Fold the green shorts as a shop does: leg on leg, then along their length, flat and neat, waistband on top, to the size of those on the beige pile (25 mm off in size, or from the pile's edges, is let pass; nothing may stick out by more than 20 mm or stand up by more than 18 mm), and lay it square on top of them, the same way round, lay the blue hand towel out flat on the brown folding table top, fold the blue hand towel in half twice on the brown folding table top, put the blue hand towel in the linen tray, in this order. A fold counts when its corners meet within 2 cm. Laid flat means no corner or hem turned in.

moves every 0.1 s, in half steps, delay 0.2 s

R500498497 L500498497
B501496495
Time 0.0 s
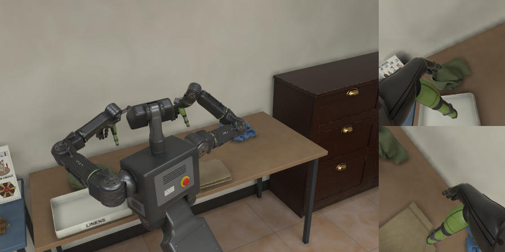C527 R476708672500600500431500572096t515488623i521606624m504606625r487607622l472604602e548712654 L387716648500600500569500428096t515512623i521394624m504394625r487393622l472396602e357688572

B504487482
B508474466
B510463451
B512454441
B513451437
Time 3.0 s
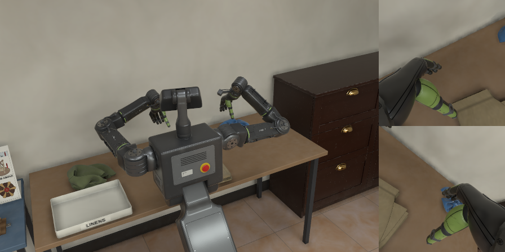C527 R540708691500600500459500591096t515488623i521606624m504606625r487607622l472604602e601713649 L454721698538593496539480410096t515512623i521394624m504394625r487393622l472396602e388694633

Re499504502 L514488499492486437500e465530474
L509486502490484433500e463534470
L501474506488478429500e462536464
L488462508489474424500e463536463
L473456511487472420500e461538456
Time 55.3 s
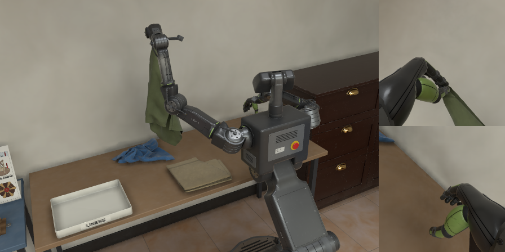C527 R578730732490598515444482581070t515504625i521590626m504589625r487590621l472592608e663724720 L453604708480557580514582445000t517463624i521450626m507452626r487453621l472451609e475667636

B495449500
B496454501
B496459501
B496464500
B497470500
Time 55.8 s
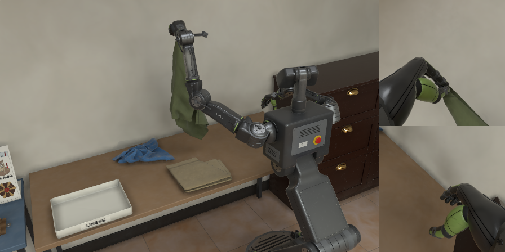C527 R609730742490598515444482581070t515504625i521590626m504589625r487590621l472592608e692724730 L484603718479557580514582445000t517463624i521450626m507452626r487453621l472451609e504667646

B498476500
B498482500
B499488500
B500494500
hold
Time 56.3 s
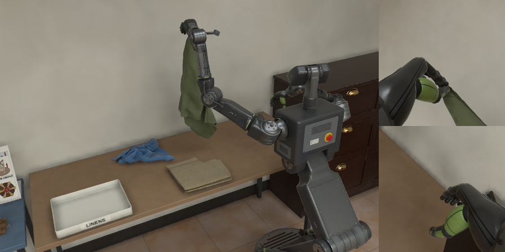C527 R622730747490598515444482581070t515504625i521590626m504589625r487590621l472592608e706724735 L497603723479557579514582445000t517463624i521450626m507452626r487453621l472451609e518667651

hold
hold
hold
hold
hold
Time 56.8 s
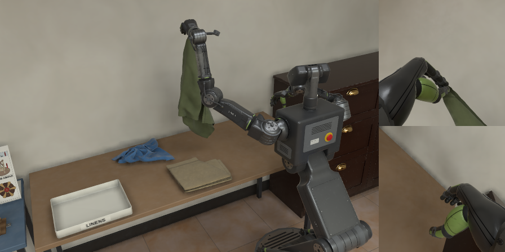C527 R622730747490598515444482581070t515504625i521590626m504589625r487590621l472592608e708724735 L496604723480557580514582445000t517463624i521450626m507452626r487453621l472451609e520667651

hold
hold
hold
hold
hold
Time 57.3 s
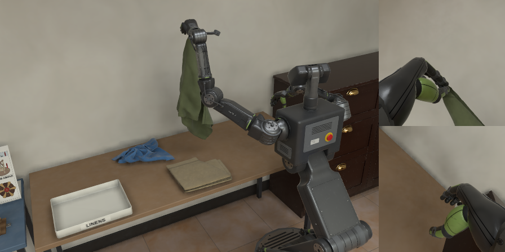C527 R623730747490598515444482581070t515504625i521590626m504589625r487590621l472592608e708724735 L497603723480557580514582445000t517463624i521450626m507452626r487453621l472451609e520667651

hold
hold
hold
hold
hold
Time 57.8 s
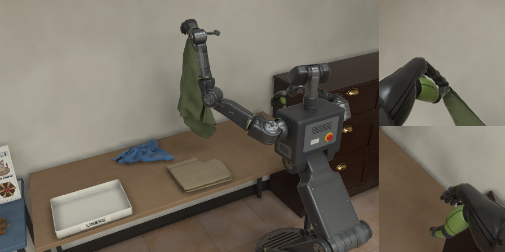C527 R623730747490598515444482581070t515504625i521590626m504589625r487590621l472592608e708724735 L497603723480557580514582445000t517463624i521450626m507452626r487453621l472451609e520667651

hold
hold
hold
hold
hold
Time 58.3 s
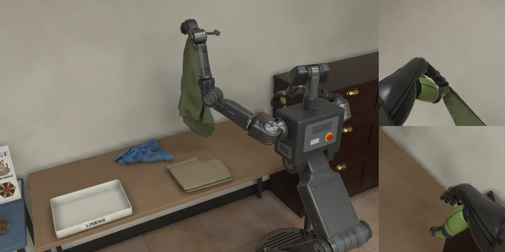C527 R623730747490598515444482581070t515504625i521590626m504589625r487590621l472592608e708724735 L497603723480557580514582445000t517463624i521450626m507452626r487453621l472451609e520667651

hold
hold
hold
hold
hold
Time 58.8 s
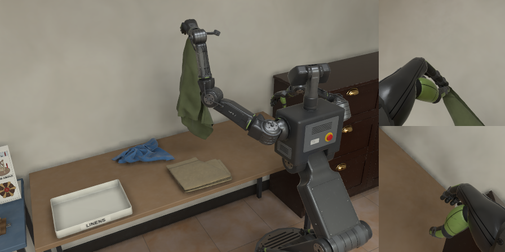C527 R623730747490598515444482581070t515504625i521590626m504589625r487590621l472592608e708724735 L497603723480557580514582445000t517463624i521450626m507452626r487453621l472451609e520667651

hold
hold
hold
hold
hold
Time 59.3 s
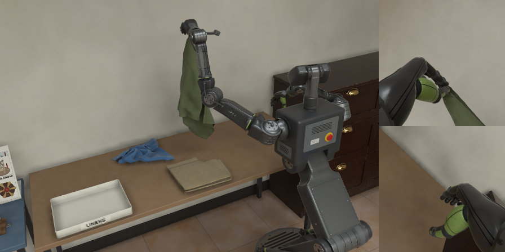C527 R623730747490598515444482581070t515504625i521590626m504589625r487590621l472592608e708724735 L497603723480557580514582445000t517463624i521450626m507452626r487453621l472451609e520667651

hold
hold
hold
hold
hold
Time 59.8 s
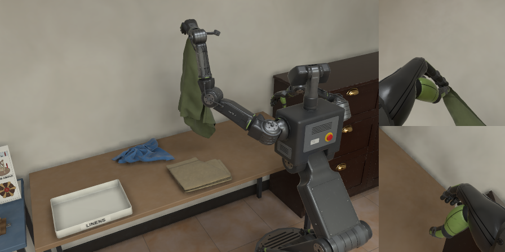C527 R623730747490598515444482581070t515504625i521590626m504589625r487590621l472592608e708724735 L497603723480557580514582445000t517463624i521450626m507452626r487453621l472451609e520667651

hold
hold
hold
hold
hold
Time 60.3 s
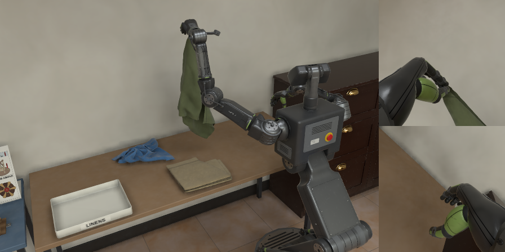C527 R623730747490598515444482581070t515504625i521590626m504589625r487590621l472592608e708724735 L497603723480557580514582445000t517463624i521450626m507452626r487453621l472451609e520667651

hold
hold
hold
hold
hold
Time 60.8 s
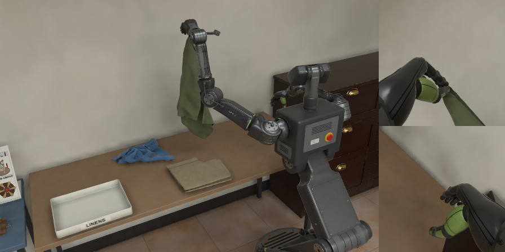C527 R623730747490598515444482581070t515504625i521590626m504589625r487590621l472592608e708724735 L497603723480557580514582445000t517463624i521450626m507452626r487453621l472451609e520667651

hold
hold
hold
hold
hold
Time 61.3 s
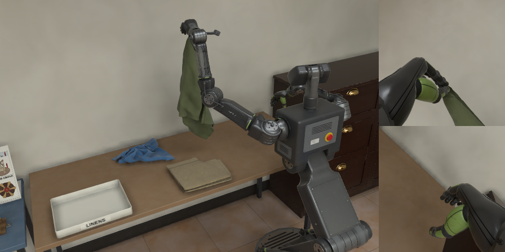C527 R623730747490598515444482581070t515504625i521590626m504589625r487590621l472592608e708724735 L497603723480557580514582445000t517463624i521450626m507452626r487453621l472451609e520667651

hold
hold
hold
hold
hold
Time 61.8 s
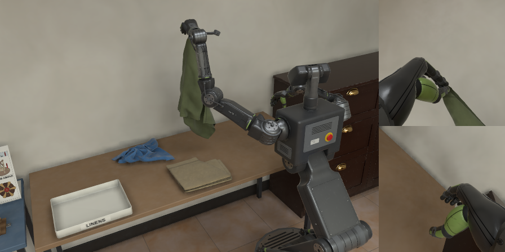C527 R623730747490598515444482581070t515504625i521590626m504589625r487590621l472592608e708724735 L497603723480557580514582445000t517463624i521450626m507452626r487453621l472451609e520667651

hold
hold
hold
hold
hold
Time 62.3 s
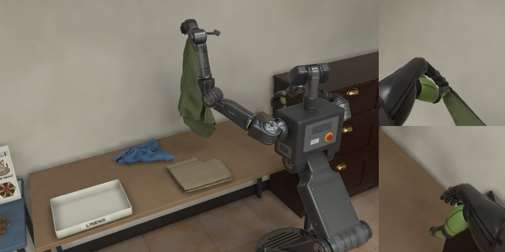C527 R623730747490598515444482581070t515504625i521590626m504589625r487590621l472592608e708724735 L497603723480557580514582445000t517463624i521450626m507452626r487453621l472451609e520667651

hold
hold
hold
hold
hold
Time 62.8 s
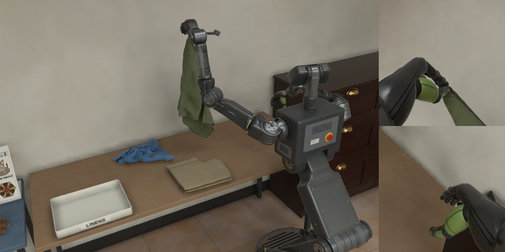C527 R623730747490598515444482581070t515504625i521590626m504589625r487590621l472592608e708724735 L497603723480557580514582445000t517463624i521450626m507452626r487453621l472451609e520667651

hold
hold
hold
hold
hold
hold
